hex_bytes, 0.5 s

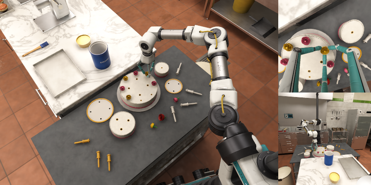R 16 1150 830, 0 100 0, 96 0 -29, 26, tips 0 -19 199, 17 10 199, -17 10 199. Base. Camera 1258, -3 86 51, 100 3 0

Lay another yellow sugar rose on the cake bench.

7FF80A768800800800EF3800800800800800800800800800800800800
